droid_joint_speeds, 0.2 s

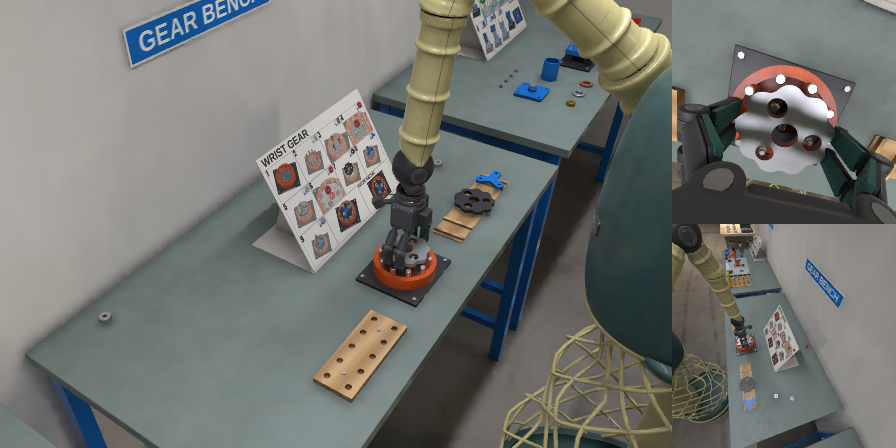R joints 135 -5 8 128 -17 -7 47, 547 -139 67, 0 0 -100, -36 -93 0, 105. Torso joints 735. Base. Camera 456 971 1019, 18 -76 -62, -98 -22 -1

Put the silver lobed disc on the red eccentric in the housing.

[-0.01, 0.00, -0.01, 0.00, 0.00, 0.02, 0.00, 0.12, 0.000, 0.000, 0.000, 0.00]
